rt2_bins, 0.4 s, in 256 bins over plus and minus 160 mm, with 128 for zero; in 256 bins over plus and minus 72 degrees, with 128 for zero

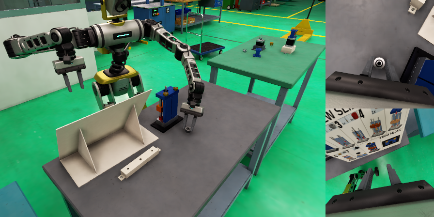R 377 -366 293, 14 0 -99, 0 -100 0, 40. L 620 73 28, 19 -38 -91, -89 -45 0, 31. Base. Camera 1233 -534 703, -68 49 -55, 59 81 0

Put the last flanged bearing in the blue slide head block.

0 128 128 128 128 128 128 163 124 136 157 128 128 105 206 128 128 128
